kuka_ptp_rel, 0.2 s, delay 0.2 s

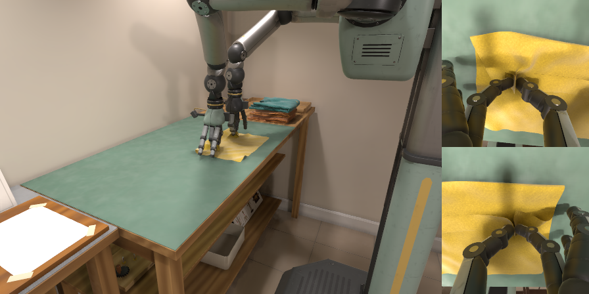R joints 97 17 -127 91 -55 5 -111, 532 -107 851, 1 0 -100, 9 -100 0, 0, tips 0 -10 146, 23 78 145, 0 6 148, -23 78 145. L joints 96 10 -128 88 -53 7 -94, 527 60 842, 1 0 -100, 12 -99 0, 0, tips 0 8 146, 23 -89 140, 0 -9 147, -23 -88 141. Torso joints 785. Base. Camera 42 884 1207, 46 -81 -36, -87 -49 -1

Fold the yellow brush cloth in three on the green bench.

R: PTP_REL {A1 0.69, A2 0.67, A3 0.41, A4 1.67, A5 -0.58, A6 -0.82, A7 1.64}
L: PTP_REL {A1 1.12, A2 0.48, A3 0.14, A4 1.64, A5 -0.12, A6 -0.80, A7 -0.35}
L: SET_ring({ring_x 0.0, ring_y 4.6, ring_z 3.1})
